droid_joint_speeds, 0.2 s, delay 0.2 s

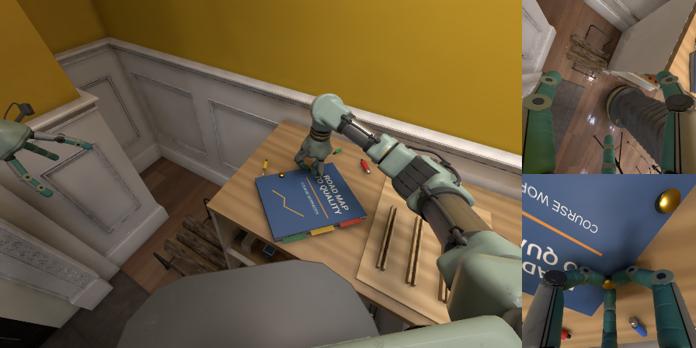R joints 61 31 -56 74 103 -122 69, 582 -258 23, -1 0 -100, 99 12 -1, 13, tips 0 -14 131, 13 6 131, -12 8 131. L joints 85 56 -79 55 -106 107 -107, 577 448 166, 11 -41 -91, 29 -86 42, 142, tips 0 82 147, 71 -41 147, -71 -41 147. Torso joints 354. Base. Head -9 49. Camera 104 -10 586, 65 -10 -75, -15 -99 0

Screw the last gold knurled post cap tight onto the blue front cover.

[0.10, 0.03, -0.19, -0.05, 0.07, 0.12, 1.94, 1.00, 0.000, 0.000, 0.000, 0.000, 0.000, 0.000, 0.000, 0.000, 0.000, 0.00, 0.00, 0.00, -0.01, 0.00, 0.00, 0.00, 0.00, 0.000, 0.000, 0.000, 0.000, 0.000, 0.000, 0.000, 0.000, 0.000, 0.002, 0.000, 0.000, 0.00, 0.00, 0.00]
